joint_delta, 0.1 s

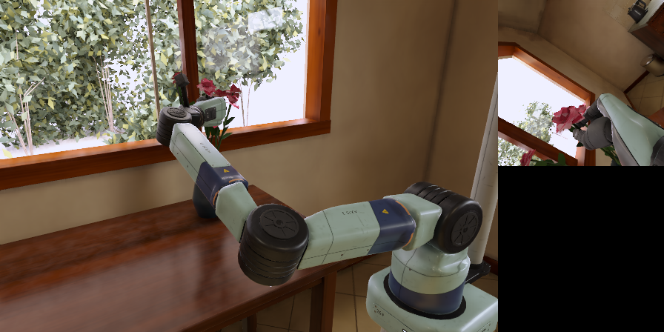R joints 8 86 -111 75 9 59 162, 268 -576 432, -26 -96 11, -97 26 -1, 0, tips 15 37 125, 17 50 125, 6 45 63, -11 43 56, -22 42 51. Camera 659 325 550, -48 -82 -32, -86 51 -2

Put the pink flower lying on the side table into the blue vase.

R500500500500500500500501t500496500i499505501m500500500r500500500l501499500
